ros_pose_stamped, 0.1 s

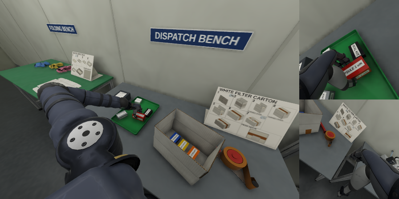R 360 -397 1127, 0 0 -100, 87 50 0, 96, tips 15 -12 123, 21 105 124, 4 107 125, -12 106 121, -28 104 102. L 360 557 804, 4 -10 -99, -90 -43 0, 40, tips 16 -19 124, 21 -73 125, 4 -73 125, -13 -72 122, -27 -72 109. Base. Head 53 39. Camera 102 68 1410, 47 61 -63, 79 -61 0
right_pose: {position: {x: 0.3605, y: -0.3972, z: 1.1272}, orientation: {x: 0.501, y: 0.865, z: 0.001, w: 0.001}}
right_gripper: {position: 0.0960}
right_thumb: {thumb_x: 0.0148, thumb_y: -0.0119, thumb_z: 0.1228}
right_index: {index_x: 0.0207, index_y: 0.1053, index_z: 0.1244}
right_middle: {middle_x: 0.0037, middle_y: 0.1065, middle_z: 0.1255}
right_ring: {ring_x: -0.0123, ring_y: 0.1065, ring_z: 0.1213}
right_little: {little_x: -0.0279, little_y: 0.1042, little_z: 0.1023}
left_pose: {position: {x: 0.3600, y: 0.5574, z: 0.8038}, orientation: {x: 0.844, y: -0.533, z: 0.043, w: 0.029}}
left_gripper: {position: 0.0397}
left_thumb: {thumb_x: 0.0160, thumb_y: -0.0185, thumb_z: 0.1242}
left_index: {index_x: 0.0211, index_y: -0.0733, index_z: 0.1252}
left_middle: {middle_x: 0.0041, middle_y: -0.0732, middle_z: 0.1248}
left_ring: {ring_x: -0.0126, ring_y: -0.0720, ring_z: 0.1218}
left_little: {little_x: -0.0275, little_y: -0.0719, little_z: 0.1093}
base: {forward: 0.0000, left: 0.0000, turn_left: 0.000}
head: {pan: 0.918, tilt: 0.686}

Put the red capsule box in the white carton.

right_pose: {position: {x: 0.3602, y: -0.3978, z: 1.1271}, orientation: {x: 0.501, y: 0.865, z: 0.001, w: 0.001}}
right_thumb: {thumb_x: 0.0148, thumb_y: -0.0121, thumb_z: 0.1228}
right_index: {index_x: 0.0206, index_y: 0.1055, index_z: 0.1245}
right_ring: {ring_x: -0.0122, ring_y: 0.1067, ring_z: 0.1213}
right_little: {little_x: -0.0279, little_y: 0.1043, little_z: 0.1023}
left_pose: {position: {x: 0.3602, y: 0.5511, z: 0.8457}, orientation: {x: 0.835, y: -0.548, z: 0.043, w: 0.030}}
left_gripper: {position: 0.0244}
left_thumb: {thumb_x: 0.0162, thumb_y: -0.0378, thumb_z: 0.1205}
left_index: {index_x: 0.0210, index_y: -0.0614, index_z: 0.1230}
left_middle: {middle_x: 0.0040, middle_y: -0.0674, middle_z: 0.1237}
left_ring: {ring_x: -0.0123, ring_y: -0.0678, ring_z: 0.1211}
left_little: {little_x: -0.0275, little_y: -0.0699, little_z: 0.1093}
head: {pan: 0.917, tilt: 0.686}
